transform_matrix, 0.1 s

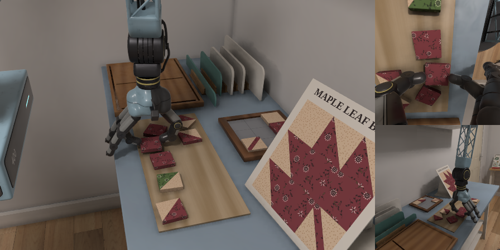R 446 218 28, -2 0 -100, -100 6 2, 47, tips 0 -37 159, 30 110 168, 0 34 160, -30 111 167. Camera 333 -595 598, 22 82 -53, 97 -26 1
matrix: -0.057 -0.998 -0.018 0.446 -0.998 0.057 -0.002 0.218 0.003 0.018 -1.000 0.028; gripper: 0.047; thumb: 0.000 -0.037 0.159; index: 0.030 0.110 0.168; middle: 0.000 0.034 0.160; ring: -0.030 0.111 0.167

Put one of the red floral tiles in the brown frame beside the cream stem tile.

matrix: -0.057 -0.998 -0.018 0.446 -0.998 0.057 -0.002 0.218 0.003 0.018 -1.000 0.040; gripper: 0.032; thumb: 0.000 -0.034 0.158; index: 0.030 0.110 0.167; middle: 0.000 0.031 0.159; ring: -0.030 0.110 0.168
